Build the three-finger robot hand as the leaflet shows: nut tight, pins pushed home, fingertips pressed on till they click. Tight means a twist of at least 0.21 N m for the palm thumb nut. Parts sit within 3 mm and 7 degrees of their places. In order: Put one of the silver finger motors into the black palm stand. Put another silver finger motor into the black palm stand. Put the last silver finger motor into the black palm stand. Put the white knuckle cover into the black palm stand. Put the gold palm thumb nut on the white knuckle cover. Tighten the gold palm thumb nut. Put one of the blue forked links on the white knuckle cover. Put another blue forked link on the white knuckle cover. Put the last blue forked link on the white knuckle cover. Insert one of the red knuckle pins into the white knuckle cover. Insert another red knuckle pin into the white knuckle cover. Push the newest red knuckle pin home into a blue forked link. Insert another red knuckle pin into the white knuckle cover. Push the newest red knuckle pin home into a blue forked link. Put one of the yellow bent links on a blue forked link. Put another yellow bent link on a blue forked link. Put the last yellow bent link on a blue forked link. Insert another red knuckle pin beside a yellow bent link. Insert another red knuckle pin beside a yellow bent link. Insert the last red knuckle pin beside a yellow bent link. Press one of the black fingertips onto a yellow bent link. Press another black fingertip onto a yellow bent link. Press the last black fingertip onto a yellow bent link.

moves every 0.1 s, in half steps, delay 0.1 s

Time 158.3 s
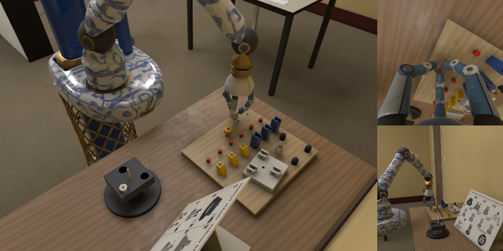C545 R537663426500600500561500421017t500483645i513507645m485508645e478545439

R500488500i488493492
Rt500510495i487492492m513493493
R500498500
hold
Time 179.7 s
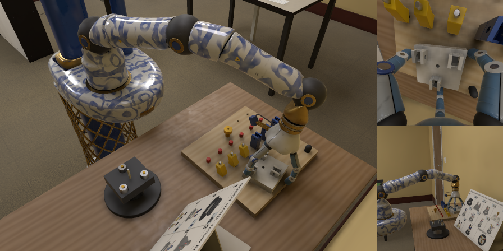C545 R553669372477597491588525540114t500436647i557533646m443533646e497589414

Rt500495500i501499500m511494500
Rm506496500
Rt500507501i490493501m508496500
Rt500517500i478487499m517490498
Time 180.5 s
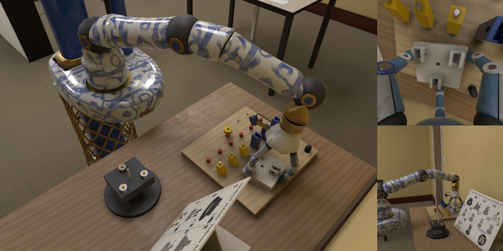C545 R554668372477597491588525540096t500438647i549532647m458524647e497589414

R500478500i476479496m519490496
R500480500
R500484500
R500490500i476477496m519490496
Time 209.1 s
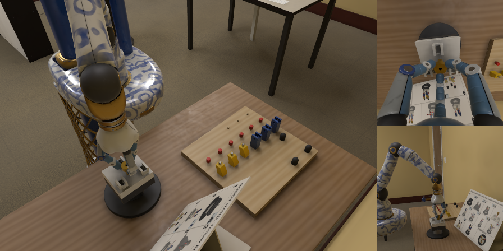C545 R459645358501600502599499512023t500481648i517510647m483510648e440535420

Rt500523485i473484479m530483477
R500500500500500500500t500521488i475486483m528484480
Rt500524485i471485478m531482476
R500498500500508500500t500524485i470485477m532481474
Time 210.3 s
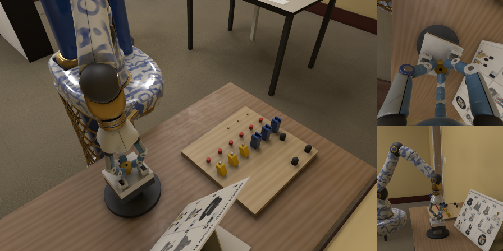C545 R460646359502600500544500410019t500483645i517507645m485511646e445535422

R498498501501618502500i467488477m530478475
R498498501501618502500
R498498501501618502500
R496498502501620502500
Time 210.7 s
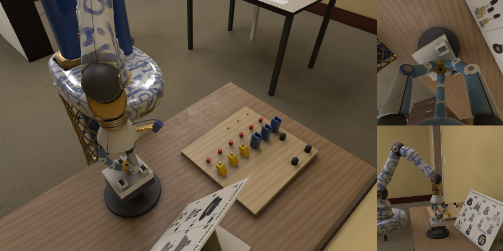C545 R460646359501600500458501409019t500483645i516507645m485510646e450535424

R497498504501620502500e532506511
R497498504501620502500
R497498504501618502500i467489477m530478475
R497498504501618502500
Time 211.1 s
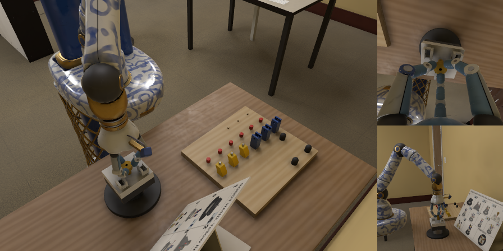C545 R460646358500600500403501476019t500483645i516507645m485510646e456537425

R498498505501620502500
R498498505501620502500
R498498505502618504500
R500498504502618504500t500519490i475489485m524483483
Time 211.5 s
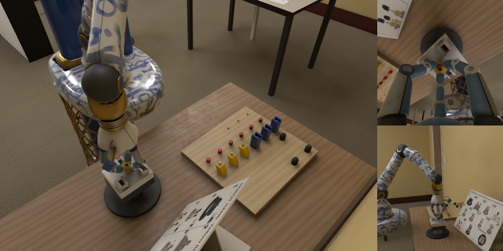C545 R460646358500600500420500560019t500483645i516507645m484509646e463539427

R500498504501618502500t500507497i490497496m509494495
R500498504501612502500t500499500i501500500m500501500e548528507
R502498504503570501500t500499500i501501500m499501500
R501500502500516500500t500499500i501502500m499501500e519512502
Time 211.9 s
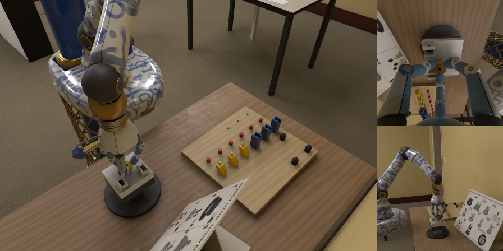C545 R459646358500600501494499600022t500481646i517507646m483509646e472544428

R498500501499454498500t500499499i500502499m498501500
R499500503499406498500t500495500i504504500m494503500
R498500501501386497500t500493499i506505500m494503500
R498500501499380498500t500493500
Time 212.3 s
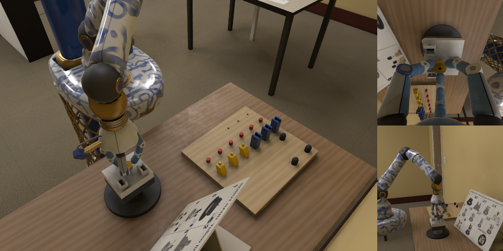C545 R460646359500600501470499595028t500478646i519509645m481511646e471543428

R500500500499380498500t500497500i503503501m497502500
R500498500499382498500
R499498498499382498500
R498498501499382498500
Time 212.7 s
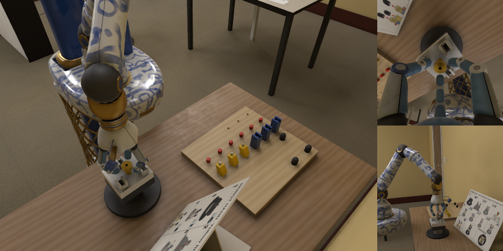C545 R460646359500600501407500537040t500472646i524514646m476514646e462539426

R500500500499382498500
R500500500499382498500
R500498500500382500500
R500498500500382500500
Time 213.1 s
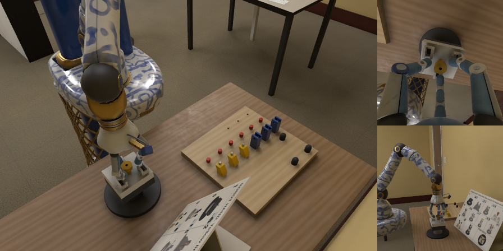C545 R460646359501600501413501450040t500472646i525514647m476514646e455537425

R500500500501382497500
R500500500501382497500
R500500500500382500500
R500500500500382500500
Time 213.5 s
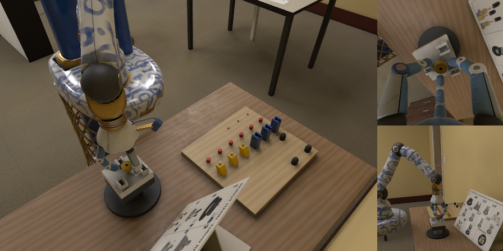C545 R460646359501600501484501401040t500472646i525514647m476514646e449535423

R500500500502382499500
R499498498501382497500
R500498500499382498500
R500500500499382498500t500501501i497499500m502499500
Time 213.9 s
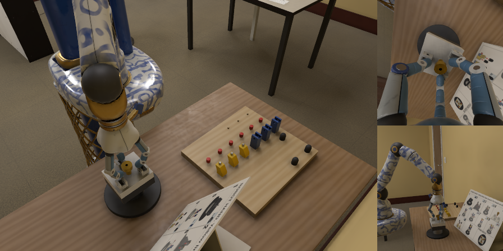C545 R460646358500600501566501425040t500472646i525514647m476514646e445535422

R500502500500382500500t500507501i493496500m507496500
R500502500500388500500t500511500i489494500m510494500
R500500500500430500500t500512500i490494500m510494500
Rt500505498i494497498m505497498
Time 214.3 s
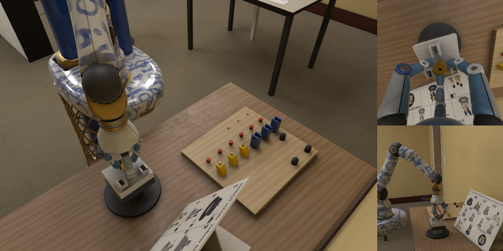C545 R460646358500600501600500502029t500478647i519511647m481511647e441535421

Rt500512494i485491491m516491491
R500502500500500500500t500521487i474484480m527485480
Rt500524486i471483478m530483478
Rt500525485i470483476m532482476
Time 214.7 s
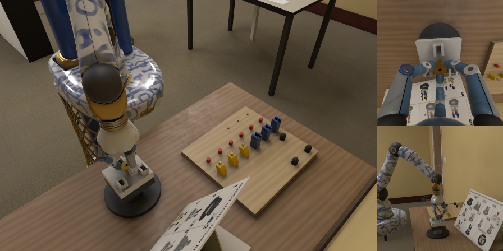C545 R460646359500600501599500513021t500482646i515508646m483510646e440535420

R500498500500508500500t500525485i469484476m532481475
R500498500500550500500
R500498500500594500500
R500498500500614500500
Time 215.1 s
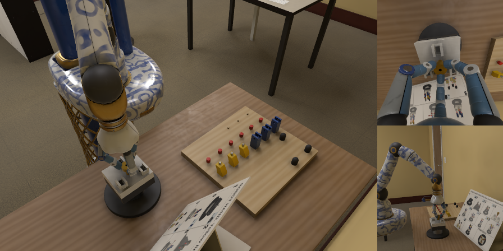C545 R459646358500600501600500498019t500483645i516507645m485511646e441535421

R498498501501618502500
R498498501501620502500i467486476m530479475
R498498501500620500500
R498498501500618500500
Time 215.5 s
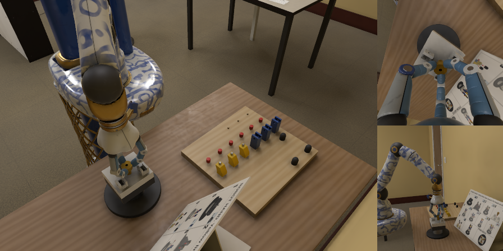C545 R460646359500600501562501422019t500483645i516506645m485511646e445535422

R498498501501618502500i466488476m529478476e527504509
R498498501501618502500
R497498504501618502500
R497498504501620502500
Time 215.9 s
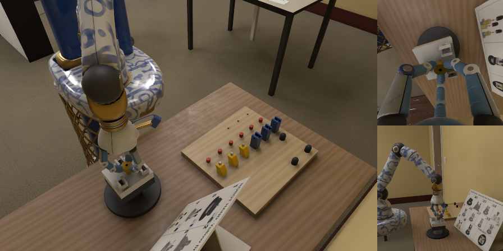C545 R460646358501600501479501402019t500483645i516507645m485511646e450536423

R497498504501618502500
R497498504500618500500
R497498504501620502500
R498498505501620502500t500524486i466488476m529478475
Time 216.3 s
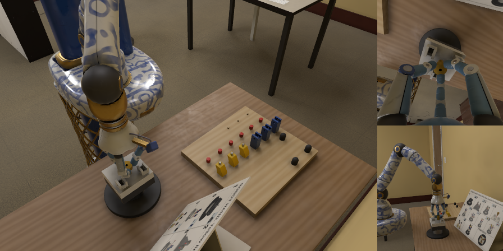C545 R460647358501600501411501455019t500483645i516507645m485511646e455537425

R498498505501618502500
R498498505503618501500
R498498505503618501500i466489476
R499498507501618502500e544518512
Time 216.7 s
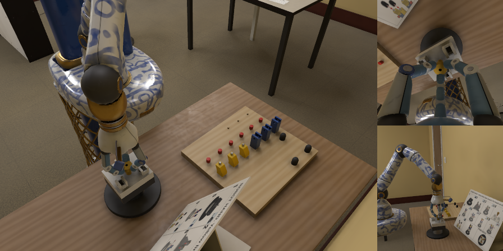C545 R460647358501600501409501541019t500483645i516507645m484510645e461539426

R501498506501618502500t500519490i475489484m524483483
R501498506501620502500t500507497i490497496m509494496
R503498505503612501500t500499500i501500500m500501500
R502498504503570501500i501501500m499501500
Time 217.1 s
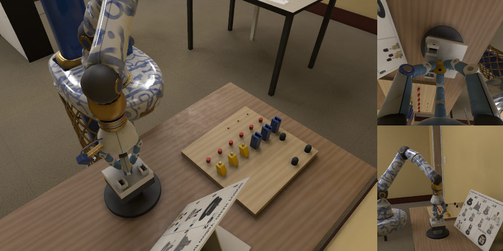C545 R459646358501600500474500597020t500482646i516507646m484510646e470543428

R501500502501516502500t500499499i501502499m498501499
R499500503500454500500t500499499i500502499
R499498503501406497500t500495500i504505500m495503500
R498496501501384497500t500494500i506506501m494503501
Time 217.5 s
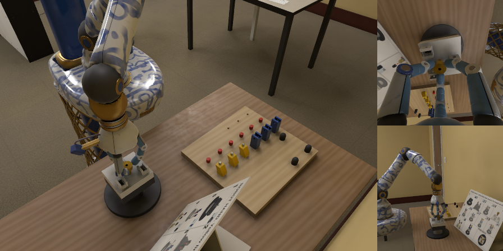C545 R460646359500600501490499600026t500478646i519508646m482511645e472544428

R500498500500382500500t500493500
R500498500499382498500t500497501
R500498500499382498500
R498500501499382498500
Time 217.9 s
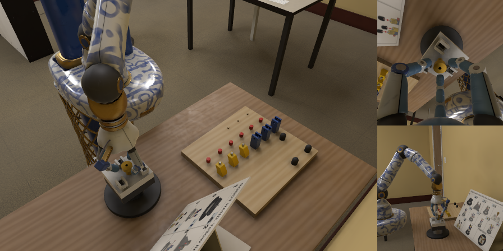C545 R460646359501600501417500556039t500471646i524514646m477513646e463540426

R500500500499382498500
R500498500499382498500m499500500
R500498500499382498500
R500500500499382498500
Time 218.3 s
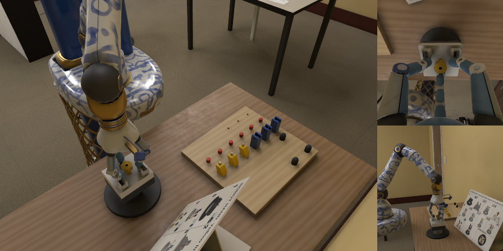C545 R460646359500600501404501471039t500472647i524514646m477514646e456537425

R500500500499382498500
R500500500500382500500
R500498500500382500500
R500500500501382497500
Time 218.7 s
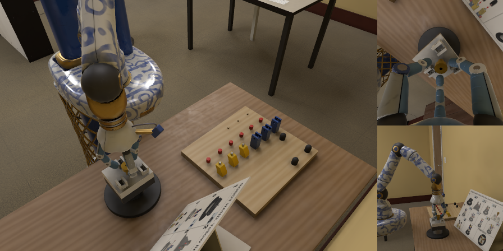C545 R459646359500600500462501407040t500472647i524514646m476514646e450536424

R500500500501382497500
R499500498500382500500
R500498500500382500500
R500498500499382498500
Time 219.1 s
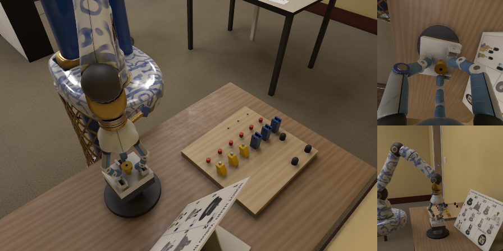C545 R459646359500600501548500412040t500472647i524514646m476514646e445535422

R500500500499382498500t500504499i498499500m502499500
R500502500500380500500t500509499i493496500m507496500
R500504500500388500500t500513500i490494500m510495500
R500502500500432500500i490494500m510495500
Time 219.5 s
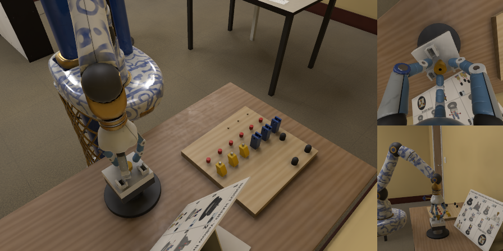C545 R460646359500600501598500483035t500476646i523513647m477513646e441535421

R500500500500476500500t500503499i495497498m505498498
Rt500512493i485491491m517490490
Rt500520487i476486482m526485481
R500500500t500516491i482490488m521488487
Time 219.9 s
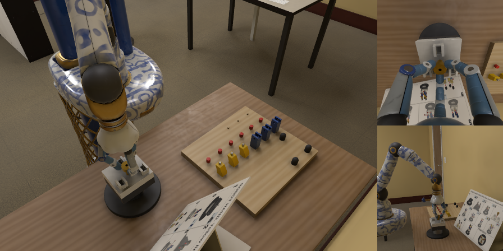C545 R460646359500600501599500513022t500481647i516509646m482510647e440535420

Rt500517491i480490488m522487486
R500498500500508500500i480490487m523487485
R500498500500550500500
R500498500500594500500
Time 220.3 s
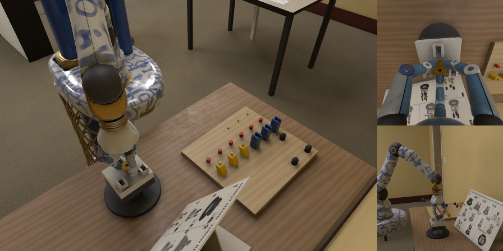C545 R459647359500600501599500511020t500482646i515507645m483510646e440535420

R500498500500614500500t500518490i477490486m523484484
R500498500502618499500t500521488i474489483m526482481
R498498501503620501500t500523486i471488480m528481478
R498498501501620502500t500524485i469487478m530480476e527502509
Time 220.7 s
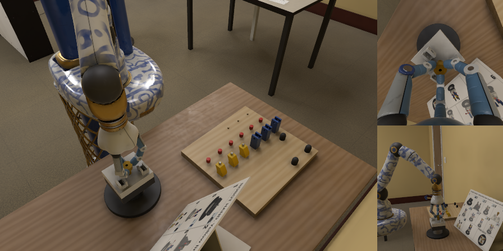C545 R460647359501600501578500438020t500483645i516507645m484510646e443535421

R498498501501618502500
R498498501500618500500m529479476
R498498501501618502500
R496496502501618502500
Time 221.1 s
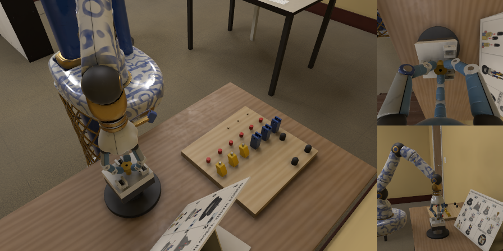C545 R460647359501600501501501400019t500483645i516507645m484511645e449536423

R496496502501620502500
R496498502501620502500i468488478m528478476
R496498502501618502500
R496496504501618502500
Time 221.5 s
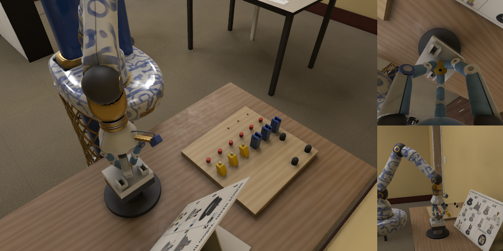C545 R460647358501600501423501436019t500483645i516507645m484510645e454537424

R496496504501620502500
R496498504501620502500
R496496506501618502500i468489478e538512510
R498496505501618502500
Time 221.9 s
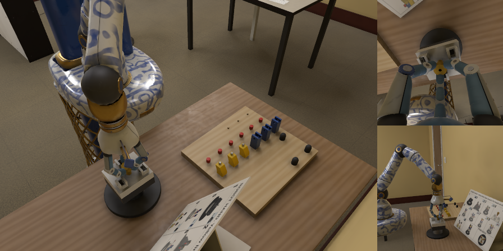C545 R460647358501600500402501520019t500483645i516507645m484509645e460539425

R499496507501618502500
R499496507503620501500t500519490i477490486m523484484
R501496506503620501500t500507497i491497496m509494496
R501496506501610502500t500499500i501500500m500501500
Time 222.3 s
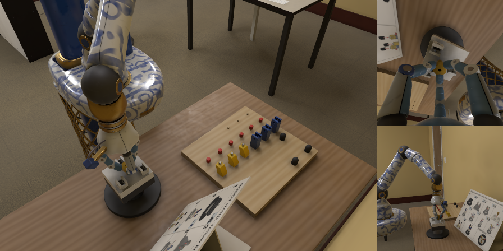C545 R459647358501600501454500589020t500482645i515507645m483508645e468542427

R502498504500568500500i501501500m499501500
R501498502500518500500t500499499i501502499m498501499
R499496503500454500500t500499499i500502499
R501496502500406500500t500495500i504505500m495503500
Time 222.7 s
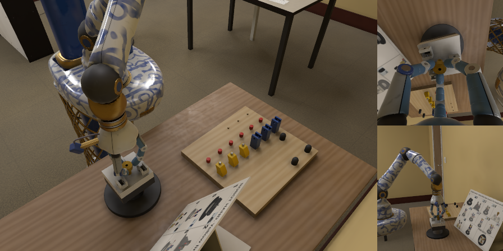C545 R459646359501600500503500600025t500479646i518507646m482510646e473545428

R500496500500384500500t500494500i506505501m495503501
R500498500500382500500t500494500m496503501
R500498500499382498500t500497501m497502501
R498498501501380497500
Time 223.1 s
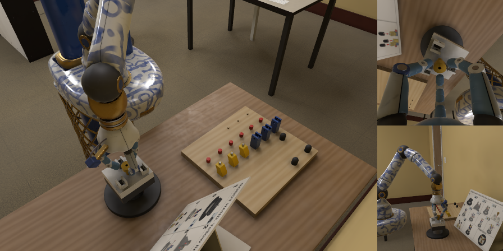C545 R460646359500600501432500573036t500473646i523512646m477513646e466540427

R497498499499382498500i501501501
R499500498499382498500
R500500500499382498500
R500500500499382498500
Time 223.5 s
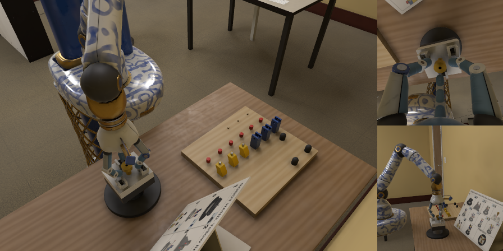C545 R459646359501600501400501493040t500472647i524514647m476514647e457537426

R500498500499382498500
R500498500500382500500
R500500500500382500500
R500500500499382498500
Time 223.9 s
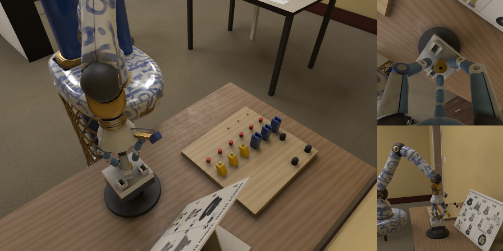C545 R459646359501600501443501418040t500472647i525514647m476514647e451536424

R500500500501382497500
R500500500500382500500
R500500500500382500500
R500498500499382498500
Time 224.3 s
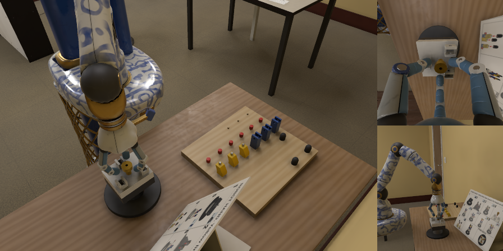C545 R459646359501600501528500404040t500472647i525514647m476514647e446535423

R499498498499380498500
R500500500500382500500t500503500i497498500m502499500
R500502500500382500500t500509500i492496500m507496500
R500504500500390500500t500512500i489494500m510494500
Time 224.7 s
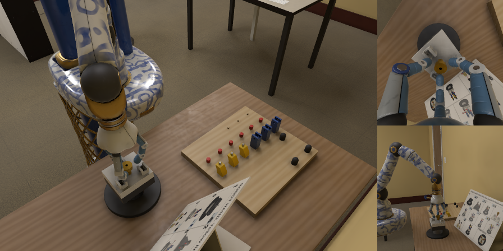C545 R459646359501600501592500461039t500472647i524514647m476514647e442535422

R498504501500430500500t500511500i490495500m510494500
Rt500508497i490494495m510495496
Rt500516491i479488486m522488486
Rt500523485i471483477m530483477
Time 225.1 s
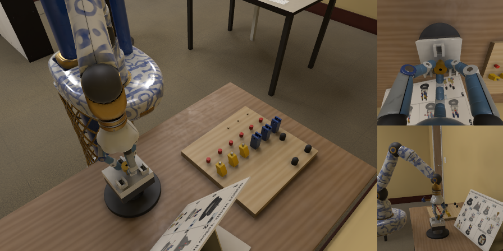C545 R459646359500600501599500513022t500482648i516510648m482510648e440535421

Rt500521488i474485482m528485481
Rt500522486i472484479m530484478
R500498500500508500500t500525485i469483476m533482475
R500498500500548500500
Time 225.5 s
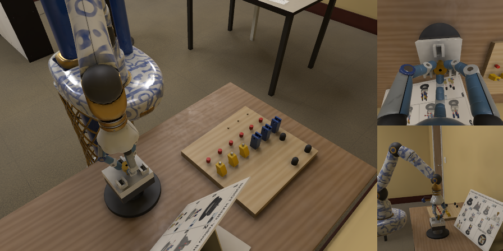C545 R459647359500600501599500513020t500483646i515508646m483509646e440535420

R500498500500594500500i468484476m532481474
R501498502500614500500i467485475m531479474
R500498500500614500500e524502508
R498496501503596501500
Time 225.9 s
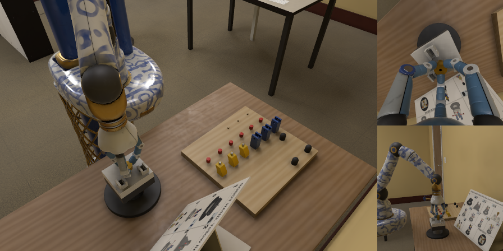C545 R459647359501600500590500457019t500484645i516506646m485511646e442535421

R498496501501576502500i466487475
R498498501500568500500
R498496501500566500500
R498496501500564500500
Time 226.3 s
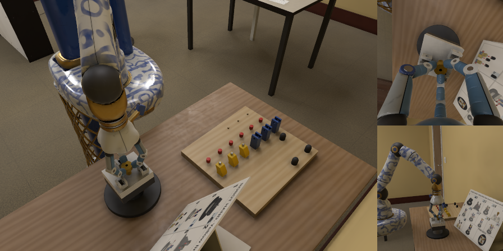C545 R460647359501600501547500412019t500484645i516507646m484511646e446535422

R498498501500564500500i465487475m530478474
R496496502500564500500
R496496502501564502500
R496498502501566502500
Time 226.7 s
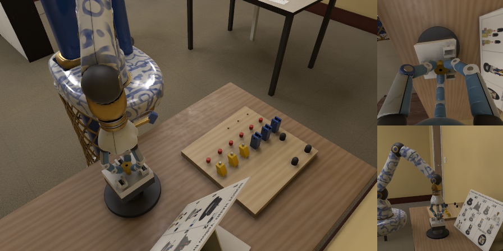C545 R460647359501600501501501400019t500484645i516507646m484510646e448535423

R496496502501566502500
R496496502500564500500
R497496504500564500500i465488475m530477474
R496496504501564502500
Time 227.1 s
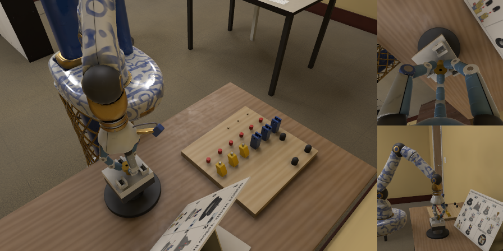C545 R460647359501600501453501412019t500484645i516507646m484510646e451536424

R497496504501566502500
R496496504500566500500
R496496504500566500500i464489475
R496496504503564501500
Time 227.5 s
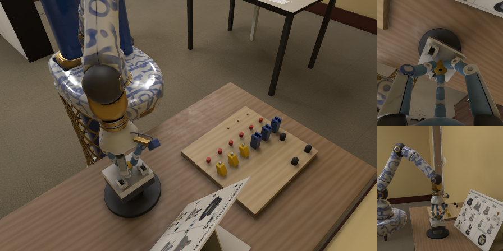C545 R460647358501600500417501444019t500484645i516507646m484510646e454537425

R497496504503562501500
R498496505501548502500i463492475m529475474
R498496505500532500500
R498498501500498500500i462494475m527472473
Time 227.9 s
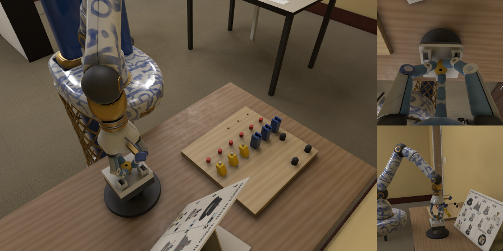C545 R460647359501600501401501483019t500484645i517505646m486513646e457537425

hold
R499498503t501523486i462495475m527471474
hold
hold
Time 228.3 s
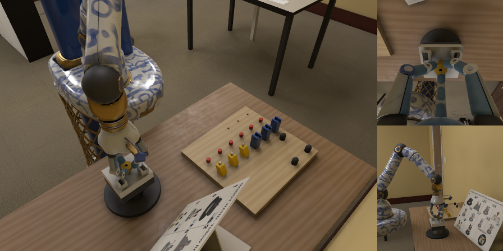C545 R460647358501600500402501482019t500484645i517506646m485512646e457537425

R499498503500508500500
R499498503500518500500t501523486i462496475m527471473
R499498503500524500500
R499498503500522500500
